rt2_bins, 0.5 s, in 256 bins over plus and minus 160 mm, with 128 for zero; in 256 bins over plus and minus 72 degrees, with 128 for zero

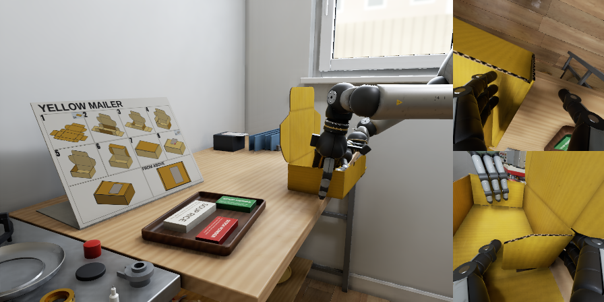R 567 -89 868, 52 81 -26, 85 -46 27, 89, tips 0 -54 145, 23 53 147, 0 53 147, -23 52 147. L 559 149 877, 17 -4 -99, -6 100 -5, 99, tips 0 59 145, 23 -58 147, 0 -57 147, -23 -57 147. Base. Camera 549 1008 1138, 30 -93 -20, -95 -31 -1

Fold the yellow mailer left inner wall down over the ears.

0 128 128 128 128 128 128 59 128 128 128 128 128 128 128 128 128 128 128 128 147 147 123 133 125 97 72 128 128 128 128 128 128 128 128 128 128 128 128 128 128 128
